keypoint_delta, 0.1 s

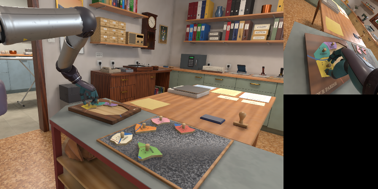R -287 287 940, 1 100 2, 95 -1 31, 26, tips 15 27 125, 24 67 125, 6 68 126, -10 41 66, -21 39 60. Camera 330, 1 24 97, 100 -5 0

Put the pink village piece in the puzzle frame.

R510482495495499499504500501t500500500i500500500m500500500l500500500
